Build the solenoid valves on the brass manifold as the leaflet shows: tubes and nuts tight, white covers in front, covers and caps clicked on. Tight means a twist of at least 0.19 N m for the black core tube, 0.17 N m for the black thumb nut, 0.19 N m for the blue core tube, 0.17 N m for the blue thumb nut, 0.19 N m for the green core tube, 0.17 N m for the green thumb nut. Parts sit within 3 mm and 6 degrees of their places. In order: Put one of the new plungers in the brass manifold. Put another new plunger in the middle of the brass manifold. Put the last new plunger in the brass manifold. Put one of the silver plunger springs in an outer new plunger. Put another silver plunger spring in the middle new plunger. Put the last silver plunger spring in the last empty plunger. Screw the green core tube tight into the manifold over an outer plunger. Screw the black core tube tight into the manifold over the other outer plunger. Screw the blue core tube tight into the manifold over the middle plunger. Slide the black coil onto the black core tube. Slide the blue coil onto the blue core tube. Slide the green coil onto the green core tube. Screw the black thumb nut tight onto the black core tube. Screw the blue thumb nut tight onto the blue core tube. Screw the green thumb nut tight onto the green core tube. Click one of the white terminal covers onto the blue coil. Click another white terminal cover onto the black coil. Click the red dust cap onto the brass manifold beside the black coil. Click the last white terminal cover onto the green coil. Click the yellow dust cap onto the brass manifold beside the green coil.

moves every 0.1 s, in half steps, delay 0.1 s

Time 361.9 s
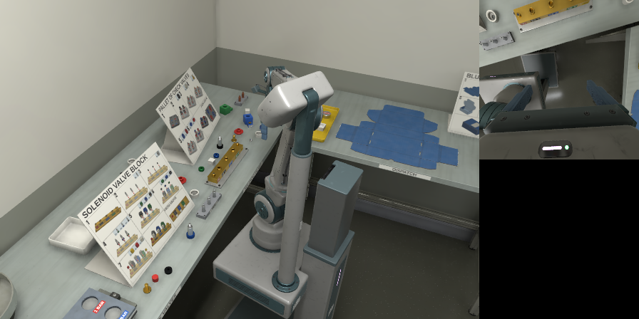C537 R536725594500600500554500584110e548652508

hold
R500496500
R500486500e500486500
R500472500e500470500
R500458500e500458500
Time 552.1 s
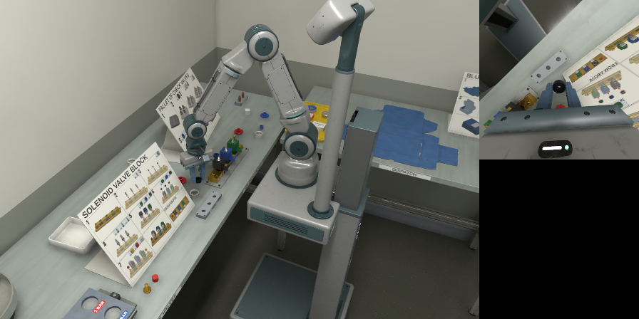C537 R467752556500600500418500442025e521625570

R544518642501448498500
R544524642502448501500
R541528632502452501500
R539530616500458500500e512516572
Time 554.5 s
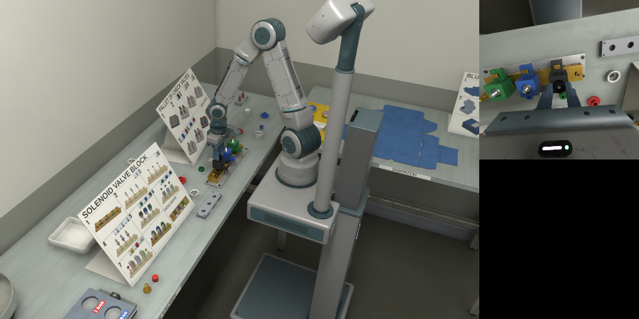C537 R482764604500600500446500416024e527629598

R503502497500626500500
R501502496498628499500
R501502496498630499500
R501502496498628499500
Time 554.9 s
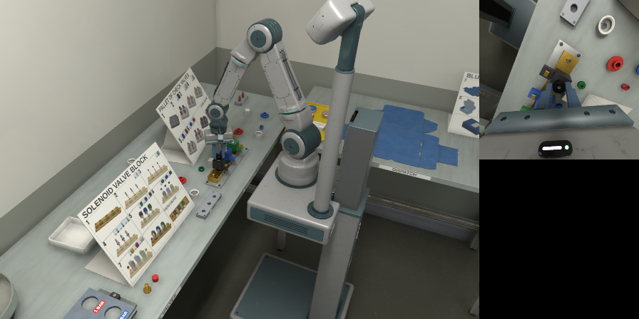C537 R483765605500600500401500489024e523628591

R501502496498628499500
R501502496498628499500
R501502498498628499500e477502464
R501502498498628499500e477502464
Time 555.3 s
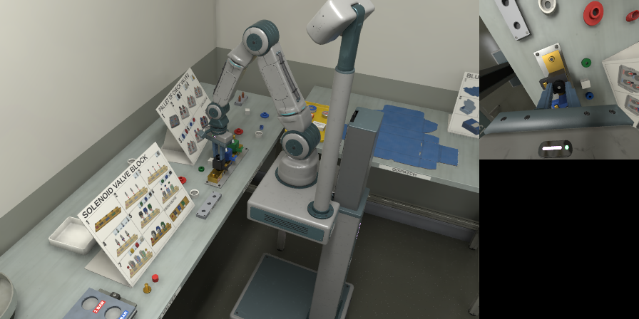C537 R483765605500600500429500571024e520628585

R501502498498628499500e478504467
R501502498498628499500e481504470
R501502498498628499500e481506470
R501504498498628499500e479506469
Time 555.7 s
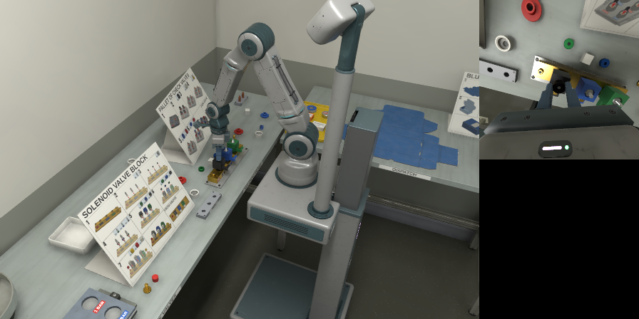C537 R483765604499600500511500599024e516628578

R501504498498628499500e479508469
R501504498498630499500e477508468
R502504501498630499500e478510467
R502502501498628499500e476510466
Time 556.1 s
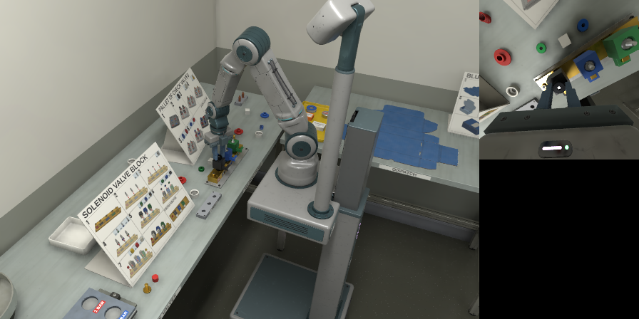C537 R483765604499600500585501553024e513630571

R502502501501628498500e477512464
R502502501501628498500e476514461
R502502501500628500500e475518459
R502502501500628500500
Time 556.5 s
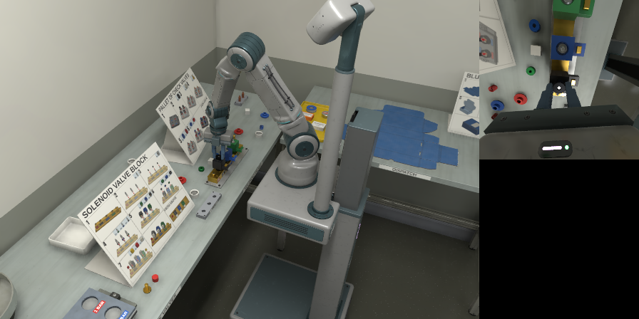C537 R483765604499600500594501467024e508632564

R503502499500628500500
R503502499500628500500
R503502499498628499500
R503502499498630499500
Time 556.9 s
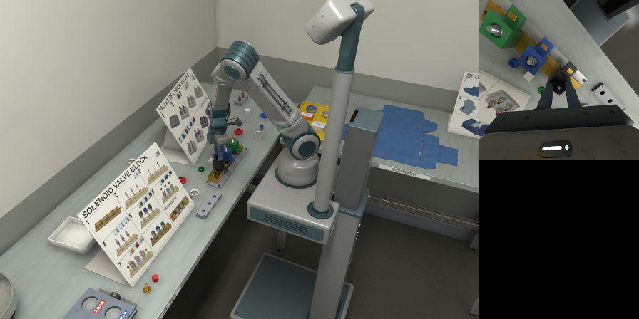C537 R483765604499600501533501406024e503635555

R503502499500624500500
R503502499501600498500e473532456
R503502499499572497514e478526467
R503502499498540499512e488516481
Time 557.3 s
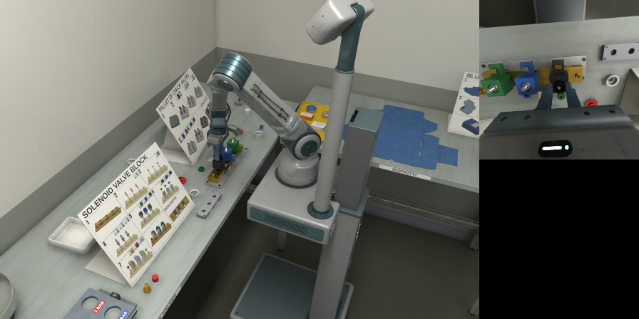C537 R482765604500600501457501410024e498641547

Re496506492
hold
hold
hold
R500498500500450500500
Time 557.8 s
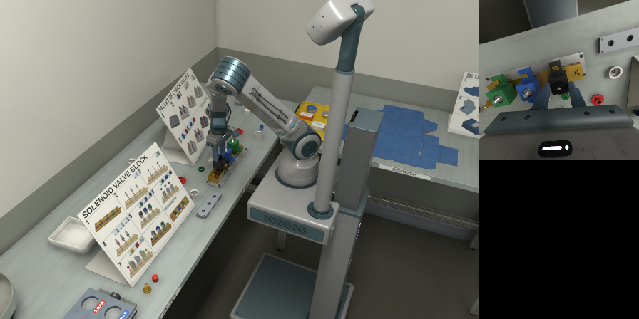C537 R483765604500600500447500415036e496643544

R500498500500400500500
R502498501500376500500
R502498501502374501500
R498498499502374501500
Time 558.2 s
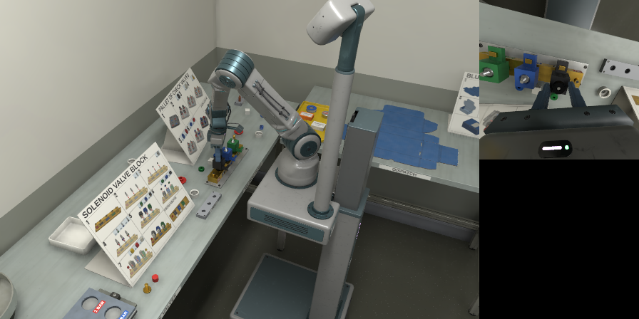C537 R483765604500600500500500400036e500639550

R497498501500374500500
R499500502500374500500
R500500500500372500500
R501500498500374500500e521484537
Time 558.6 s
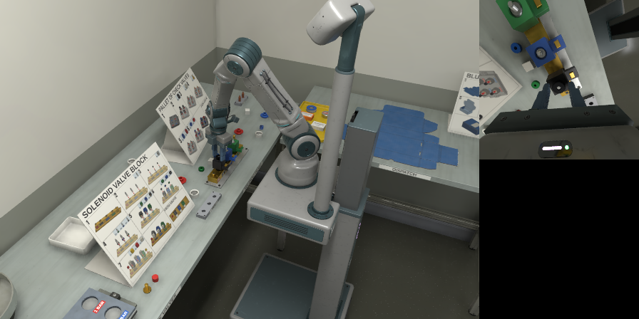C537 R483765604499600501578501438036e506633560

R500498500500374500500e517488534
R500500500500374500500
R502500501500374500500
R502500501500374500500
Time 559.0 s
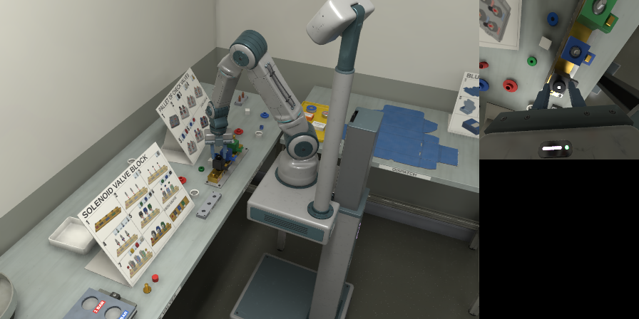C537 R483765604499600500597501523036e510630568

R500498500500374500500
R498500499500374500500
R498500499500374500500
R500500500500374500500
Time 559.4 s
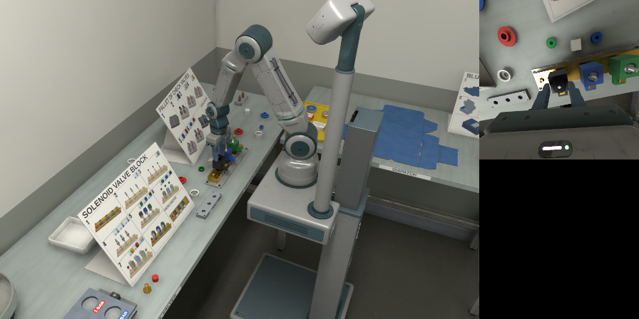C537 R483765604499600500543501590036e515629575

R500500500500374500500
R502500501500374500500
R499500502500374500500
R499500502500374500500
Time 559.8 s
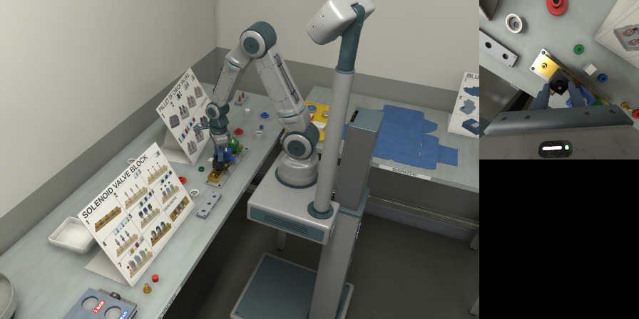C537 R483765604500600499456501590036e518628582

R500500500500374500500e513500524
R500500500500374500500
R501500498500374500500
R500500500500374500500
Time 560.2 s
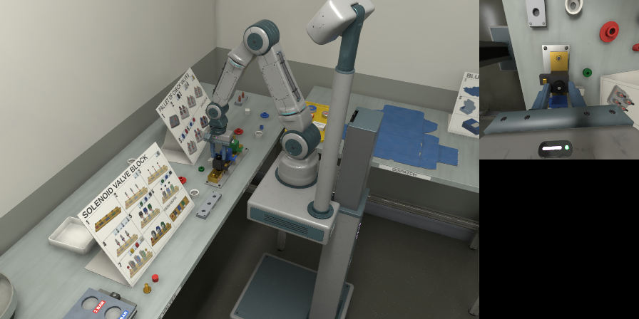C537 R483765604501600500402501521036e521628588

R502500501499374502500
R502500501499374502500
R502500501500380500500
R500500500500402500500
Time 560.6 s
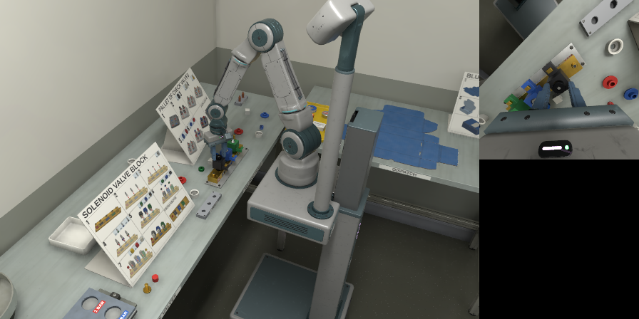C537 R483765604500600500423500437036e525629595

R498500499500430500476
R500500500500462500500e510504519
hold
hold
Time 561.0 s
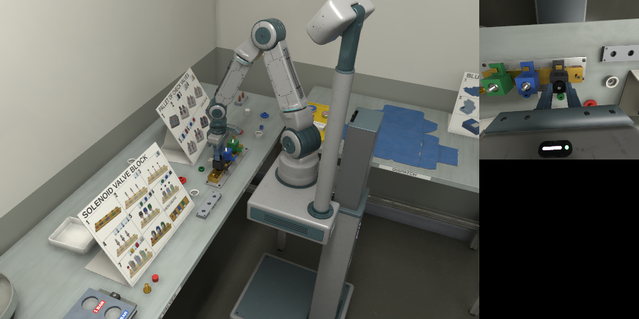C537 R483765604500600501466501406025e527630599

hold
hold
R501500498500550500500
R499500497500600500500
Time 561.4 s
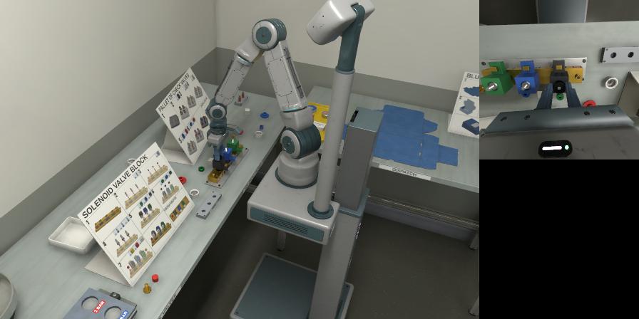C537 R483765604500600500464500407025e528630600

R499500497500626500500
R501500498500626500500
R501500498500628500500
R499500497500628500500
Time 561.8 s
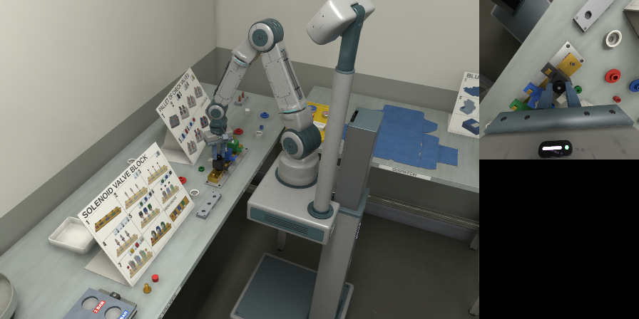C537 R483765604500600500406500467025e525629594

R499500497500626500500
R499500497500626500500
R501500498500626500500
R500500500500626500500
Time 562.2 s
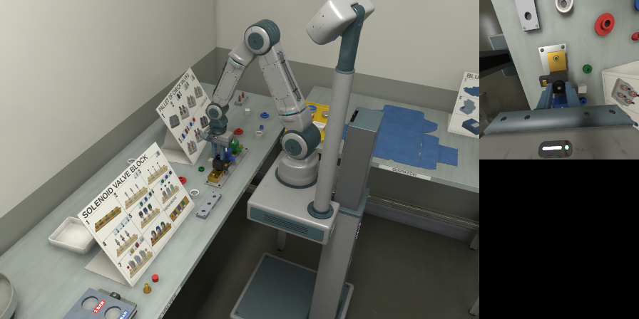C537 R483765604500600500416500554025e521628588

R501500498500626500500e480500467
R501500498500628500500e479500465
R501500498500626500500e481502465
R501500498500626500500e484504469
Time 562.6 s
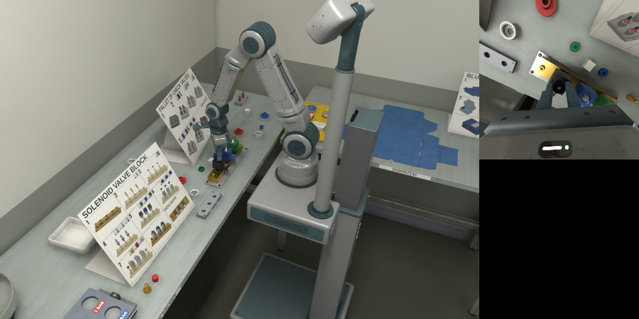C537 R483765604500600500490500599025e517628581

R501500498499626502500e484504469
R501500498499626502500
R501500498498626499500
R501500498498626499500
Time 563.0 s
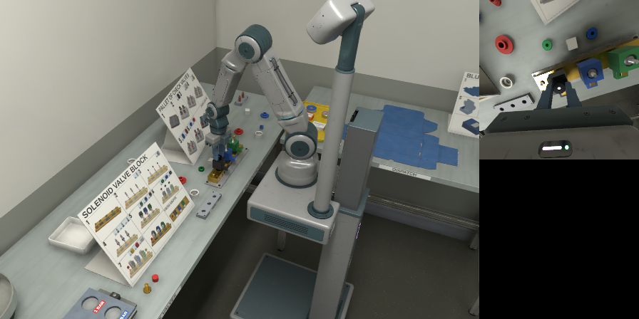C537 R483765604499600500571501570025e514629575

R501500498498626499500
R501500498500626500500
R501500498500626500500
R501500498500628500500
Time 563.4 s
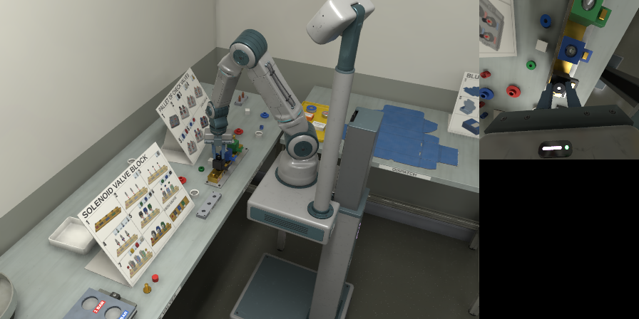C537 R483765604499600500599501488025e510631568

R501500498500628500500
R500500500500626500500e472520454
R500500500500626500500e473524452
R498500499500626500500e473526452
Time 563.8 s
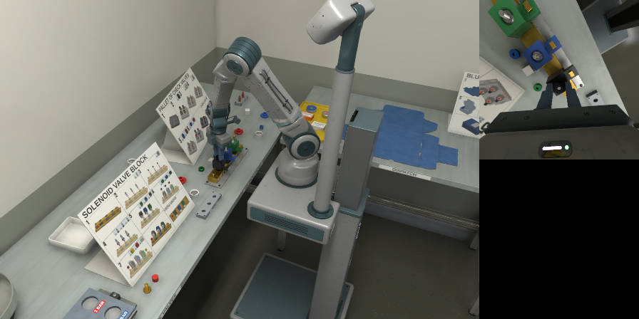C537 R483765604500600500552500415025e505634559

R498502499500626500500e473528452
R500502500500622500500e472528454
R501502498500598500500e478524462
R501502498500570500515
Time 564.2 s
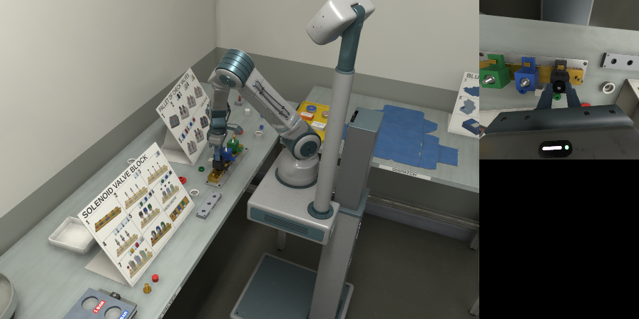C537 R483765604500600500468500405024e500639550

R501502498500536500511
hold
R502500501500502500500
hold
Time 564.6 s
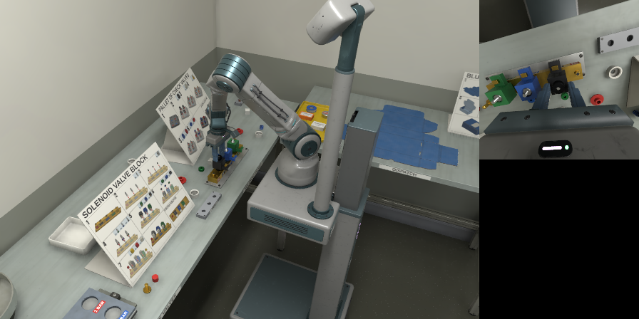C537 R483765604500600500448500415035e497642546

hold
hold
R500500500500450500500
R500500500500400500500
R499498502500374500500
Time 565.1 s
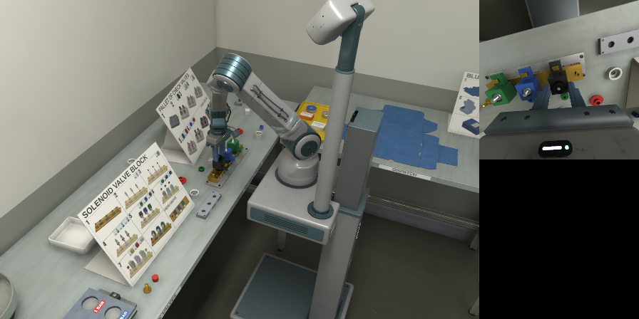C537 R483765604500600500457500410035e498641547

R499498502500374500500
R500500500500374500500
R500500500500374500500
R502500501500374500500
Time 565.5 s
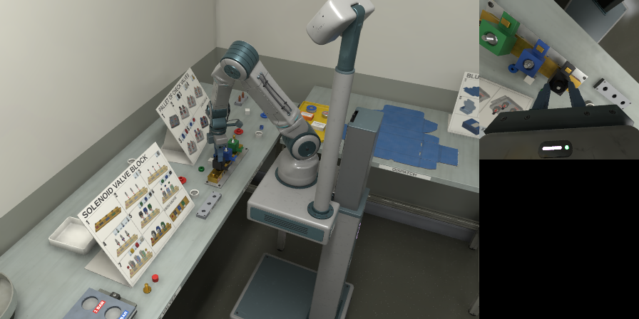C537 R483765604500600500544500410035e504635557

R500498500500374500500
R500500500500374500500
R499500502500374500500e519490535
R500500500500374500500e517490534
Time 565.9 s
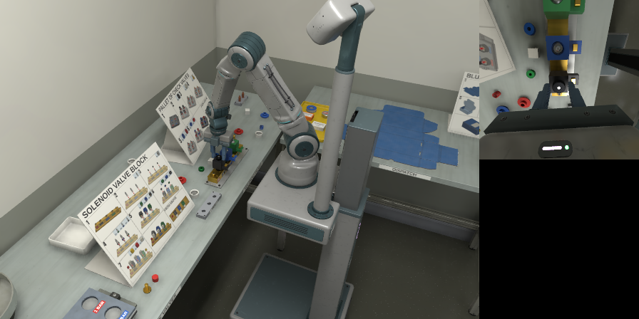C537 R483765604500600500598501478035e509631566

R500498500500372500500e517492534
R500500500500374500500
R500500500500374500500
R501500498500374500500
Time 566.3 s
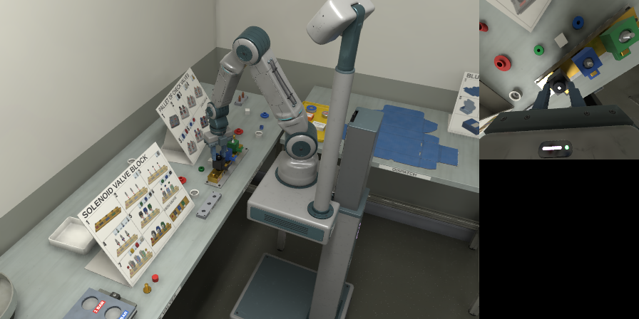C537 R483765604499600500578501563035e513629573

R500500500500374500500
R500500500500374500500
R499500502500374500500
R500500500500374500500
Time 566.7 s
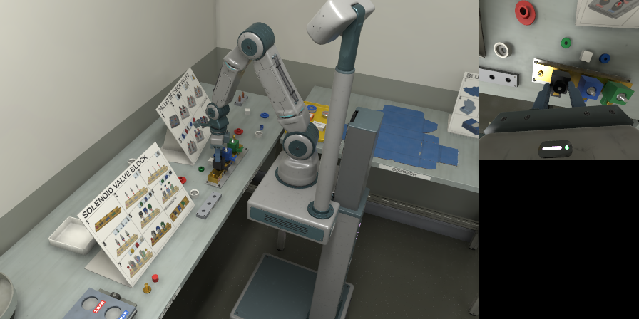C537 R483765604500600500499500600035e517629580

R502500501500374500500
R502500501500374500500
R500500500500374500500
R500500500500374500500e513502524
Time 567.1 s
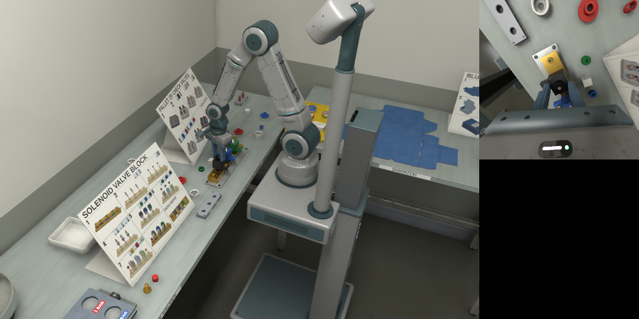C537 R483765604500600500421500561035e520628587

R500500500500374500500
R500500500500374500500
R500500500500374500500
R500500500500374500500
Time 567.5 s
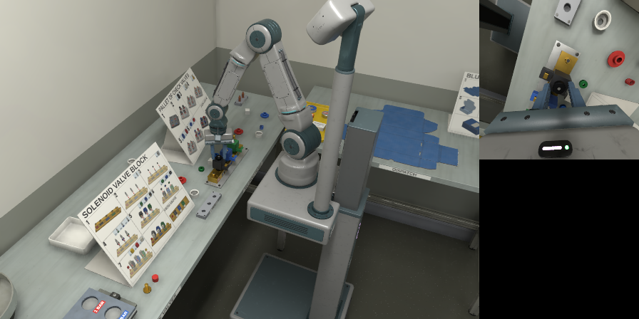C537 R483765604501600500403501476035e523629593

R500500500500380500500
R500500500499402502500
R500500500499430502477
R500500500500464500500
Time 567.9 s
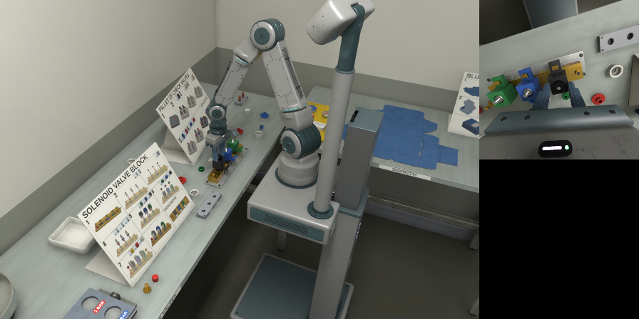C537 R482765604500600500452500413035e527630599

hold
hold
hold
R500500500500500500500
hold
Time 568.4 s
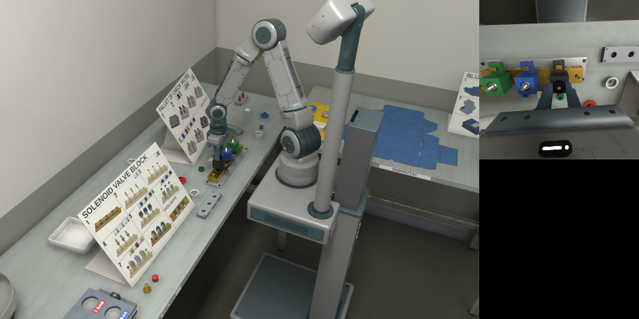C537 R483765604500600500466500406025e528631601

hold
R500500500500550500500
R500500500500600500500
R500500500500626500500
R500500500500626500500
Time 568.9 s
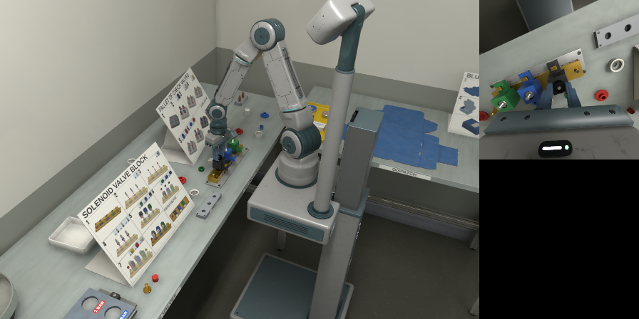C537 R483765604500600500429500430025e526630598

R500500500500626500500
R500500500500626500500
R500500500500626500500
R500500500500626500500
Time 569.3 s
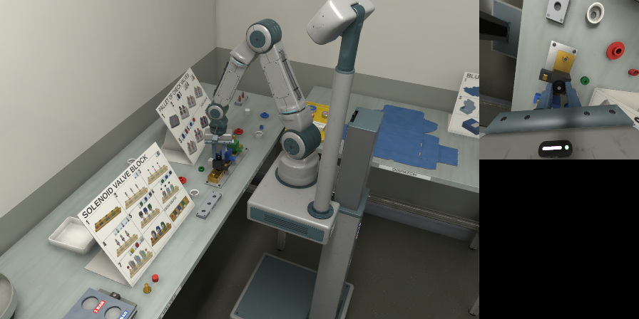C537 R483765604500600500401500512025e523629592

R500500500500626500500
R500500500500626500500
R501500498498626499500
R501500498498626499500
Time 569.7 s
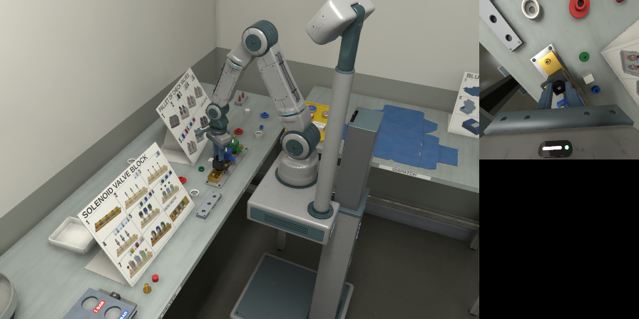C537 R483765604500600500447500585025e520628585

R501500498500626500500
R501500498500626500500
R501498498498626499500
R499498497498626499500
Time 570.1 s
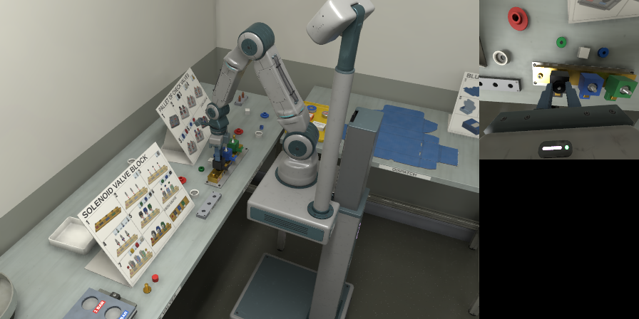C537 R483765604499600500534500594025e516629579

R499500497498626499500e478506460
R499500497500626500500e478508460
R501500498500626500500e479508463
R501500498500626500500
